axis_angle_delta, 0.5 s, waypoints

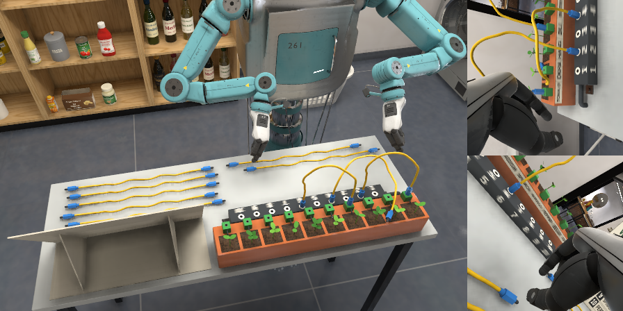R 368 -227 77, 12 -31 -94, 97 -17 18, 13, tips 15 27 124, 15 66 125, 6 44 74. L 475 199 142, 33 46 -83, -83 56 -2, 10, tips 15 -29 124, 15 -65 126, 6 -43 74. Base. Camera 1208 -446 987, -68 12 -72, 19 98 -1

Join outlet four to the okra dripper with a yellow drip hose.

right position: 0.0 0.0 0.0; gripper: 1.3; thumb: 0.0 0.0 0.0; index: 0.0 0.0 0.0; middle: 0.0 0.0 0.0
left position: 4.4 -2.9 1.5; rotation: -0.08 0.11 -0.99 34.3; gripper: 1.0; thumb: 0.0 0.1 0.0; index: -0.1 0.0 0.0; middle: 0.0 0.0 0.0
